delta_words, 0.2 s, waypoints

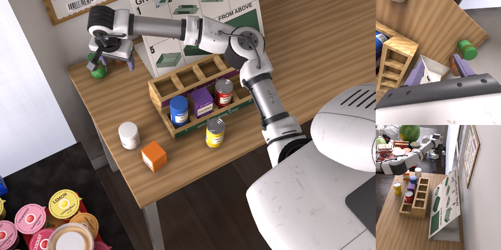R -203 1081 796, 4 99 16, -97 0 26, 73. Base. Camera 2067, 0 88 48, 100 0 0

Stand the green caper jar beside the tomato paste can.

R left 18 down 8 away 14 tipaway 2 ccw 10 B500500500
